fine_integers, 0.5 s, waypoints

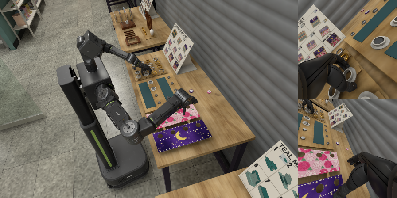R 469 -421 197, 0 0 -100, 82 57 0, 81, tips 13 -10 103, 18 89 104, 3 89 105, -11 90 102, -24 88 86. L 470 250 4, 2 0 -100, -97 25 -2, 41, tips 13 -12 105, 20 -65 106, 5 -66 106, -8 -34 53, -18 -33 48. Base. Camera 46 -1091 1065, 21 69 -70, 91 -40 -13
46935,-42108,19735,-14636,-27787,-17,8060,1256,-1031,10331,1773,8901,10426,332,8949,10526,-1054,8991,10218,-2367,8785,8576,46983,24988,385,-19230,24712,-207,4114,1275,-1180,10482,1966,-6526,10550,518,-6581,10584,-789,-3353,5309,-1780,-3295,4791,0,0,0

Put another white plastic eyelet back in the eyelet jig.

46928,-42103,19741,-14637,-27788,-13,8060,1253,-1026,10332,1776,8898,10428,330,8947,10526,-1056,8989,10218,-2368,8783,8577,46954,24995,1190,-19229,24711,-209,3957,1275,-1331,10479,1971,-6512,10562,520,-6406,10537,-795,-3363,5354,-1773,-3294,4830,0,0,0
